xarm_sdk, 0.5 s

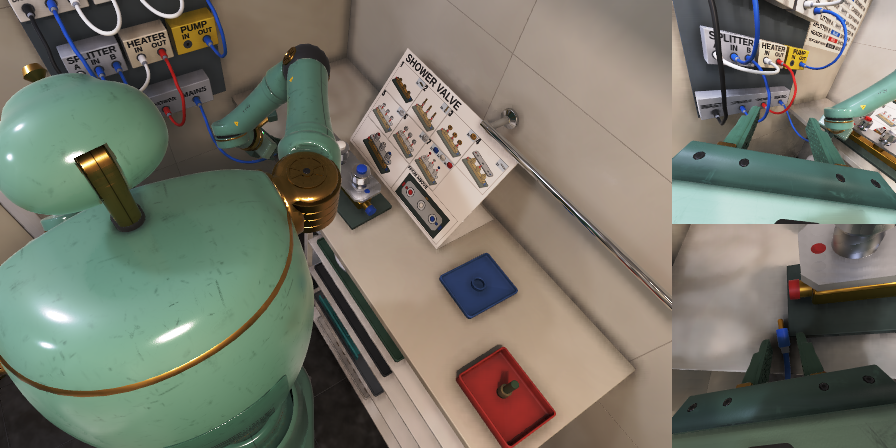R 493 -407 823, 13 -69 -71, -98 -18 0, 34. L 455 -25 1037, 75 -65 -12, -65 -76 0, 64. Base. Camera -300 -30 1762, 44 -33 -84, -53 -85 6
right.set_servo_cartesian([493.2, -407.2, 822.6, 179.8, -44.7, -79.4])
right.set_gripper_position(262)
left.set_servo_cartesian([455.4, -24.9, 1037.0, 178.3, -82.8, -39.1])
left.set_gripper_position(494)
base.move(0.0, 0.0, 0.0)

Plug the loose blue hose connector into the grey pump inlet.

right.set_servo_cartesian([493.4, -410.9, 819.1, 179.9, -44.7, -79.4])
right.set_gripper_position(0)
left.set_servo_cartesian([455.4, -24.9, 1037.1, 178.3, -82.9, -39.1])
